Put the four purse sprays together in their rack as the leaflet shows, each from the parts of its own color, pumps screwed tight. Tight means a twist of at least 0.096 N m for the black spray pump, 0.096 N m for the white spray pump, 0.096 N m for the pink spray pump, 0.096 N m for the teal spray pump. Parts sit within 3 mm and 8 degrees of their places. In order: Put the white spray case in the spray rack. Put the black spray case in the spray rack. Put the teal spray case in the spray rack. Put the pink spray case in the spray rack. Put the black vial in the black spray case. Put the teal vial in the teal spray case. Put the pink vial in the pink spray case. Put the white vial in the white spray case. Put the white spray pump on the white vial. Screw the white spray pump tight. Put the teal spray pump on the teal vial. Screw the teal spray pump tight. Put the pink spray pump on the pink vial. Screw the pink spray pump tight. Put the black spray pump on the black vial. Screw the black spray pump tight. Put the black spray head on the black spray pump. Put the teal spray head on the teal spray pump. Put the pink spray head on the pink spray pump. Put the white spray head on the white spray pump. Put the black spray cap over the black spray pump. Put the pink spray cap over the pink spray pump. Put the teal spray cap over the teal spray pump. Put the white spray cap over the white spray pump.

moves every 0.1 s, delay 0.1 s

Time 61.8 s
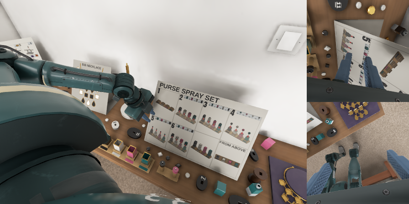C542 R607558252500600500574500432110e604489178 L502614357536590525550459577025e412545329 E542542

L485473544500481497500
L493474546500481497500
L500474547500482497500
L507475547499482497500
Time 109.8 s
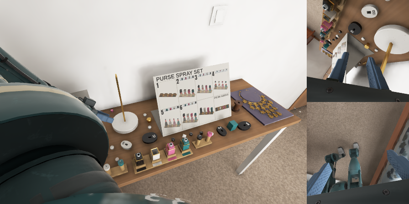C542 R607558252500600500574500432110e604489178 L462613350567570524441531575036e412504314 E542542

B491512521
B485520534
B481526545
B478529551
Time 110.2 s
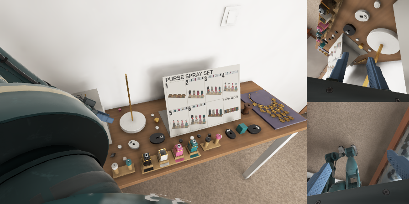C542 R607558252500600500574500432110e603489181 L462613350567570524441531575036e408504313 E542542

B477530552
B479528548
B483523541
B488517530
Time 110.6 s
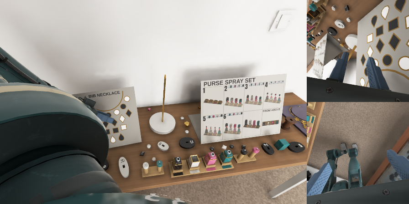C542 R607558252500600500574500432110e605489178 L463613350567570524442531575036e413504314 E542542

B494509516
hold
hold
hold
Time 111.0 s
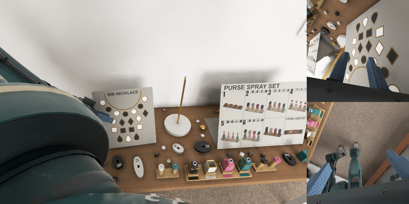C542 R607558252500600500574500432110e605489178 L463613350568570524442531575036e413504314 E542542

hold
hold
hold
hold
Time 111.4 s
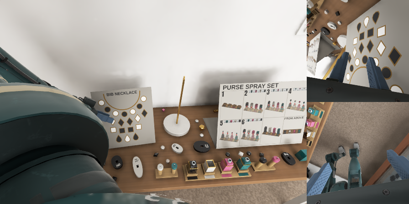C542 R607558252500600500574500432110e604489178 L463613350567570524441531575036e412504314 E542542

L483494496499503497500
L465489493498507494500
L455487496498509493500
L453487502498510492500
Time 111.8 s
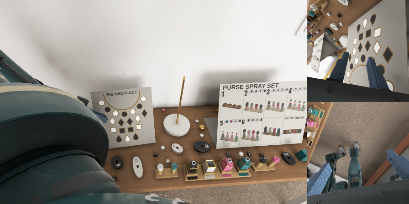C542 R607558252500600500574500432110e604489178 L455610349571567520447534577036e414502315 E542542

L454489512497511491500
L458492522497511490500
L468496532497512490500
L479500537497511490500
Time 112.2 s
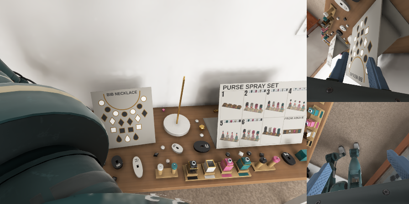C542 R607558252500600500574500432110e604489178 L435605354582558505465543583036e412510319 E542542

L498505534498510490500
L517508526498510491500
L519506516499506494500
L509503506500502497500
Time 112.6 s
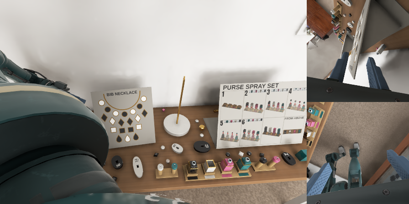C542 R607558252500600500574500432110e604489178 L435607368589544487487550585036e409533325 E542542

hold
hold
L512505499501499501500
L524510497502499501500
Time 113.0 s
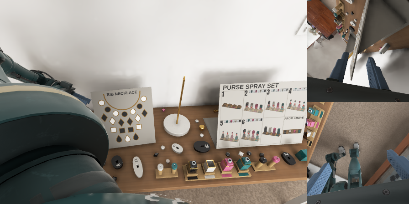C542 R607558252500600500574500432110e604489178 L436607369589543487489550586036e409534325 E542542

L529512496
L527511496502500500500
L517507498
hold
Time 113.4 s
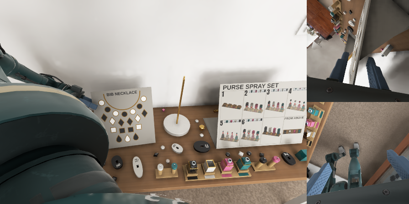C542 R607558252500600500574500432110e604489178 L447612367589544488488548587036e409532325 E542542

hold
L500500500500500500464
hold
hold
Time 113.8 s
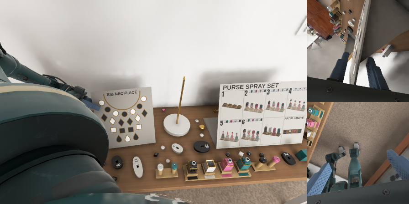C542 R607558252500600500574500432110e604489178 L448613367589544489488548587031e409532325 E542542

hold
hold
hold
hold
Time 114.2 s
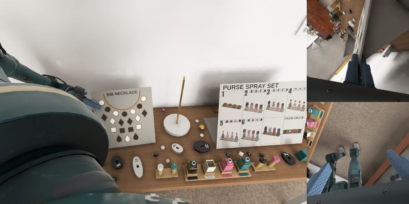C542 R607558252500600500574500432110e604489178 L448613367589544488488548587003e409532325 E542542

hold
L500500500
L499500499
L498500495
L496499491
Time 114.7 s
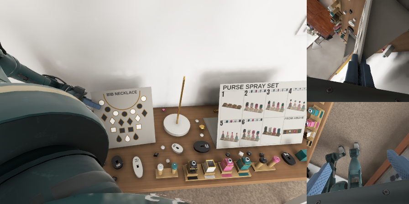C542 R607558252500600500574500432110e604489178 L448612367589543488488548587003e409532325 E542542

L495500489
L495500488
L495500488
L495500488
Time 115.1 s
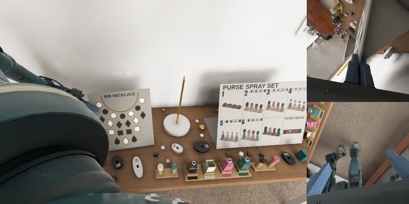C542 R607558252500600500574500432110e604489178 L446612362589544489487548587003e409529324 E542542

L495500488
L496500489
L498500494
L499501498500500501527
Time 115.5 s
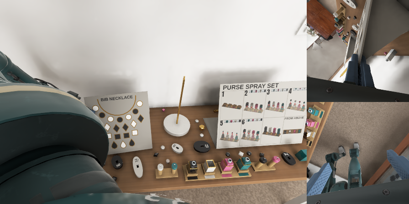C542 R607558252500600500574500432110e604489178 L444612358589544489487548587003e409527323 E542542

hold
L500500500
hold
hold
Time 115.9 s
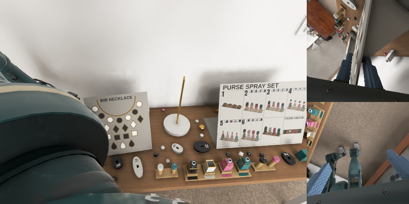C542 R607558252500600500574500432110e604489178 L444613357589544489487548587030e409526323 E542542

L500500500
L498499500
L489494501
L479489503
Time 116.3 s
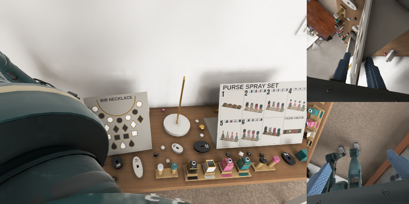C542 R607558252500600500574500432110e604489178 L442612357589544489487548587030e409526323 E542542

L474487504
L475488503
L485493502
hold
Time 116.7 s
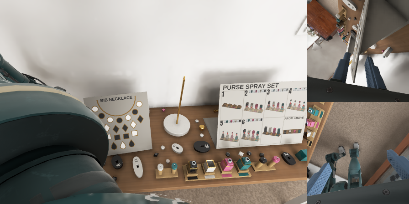C542 R607558252500600500574500432110e604489178 L433607359589544489487547587030e409525323 E542542

hold
hold
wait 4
Le494503495
Le491504491
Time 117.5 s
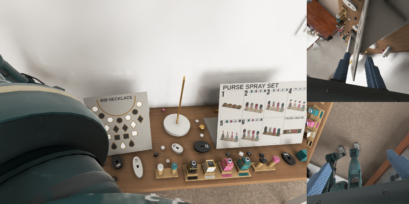C542 R607558252500600500574500432110e604489178 L433607359589544489487548587030e409526323 E542542

Le492503491
Le492504492
Le493503492
Le493504492
